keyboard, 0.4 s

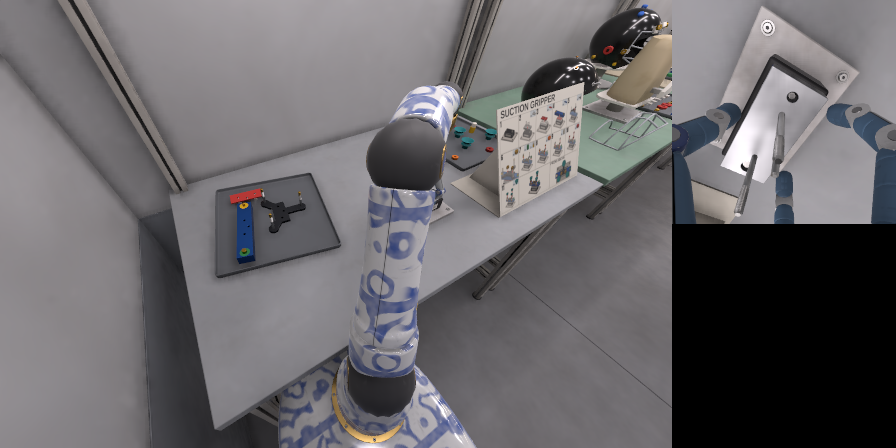R 238 464 561, 2 100 -1, -51 2 86, 85, tips 0 -51 147, 43 26 146, -44 26 147. Base. Head -30 47. Camera 534, 0 73 68, 100 0 0

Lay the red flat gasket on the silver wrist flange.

> r24 x1
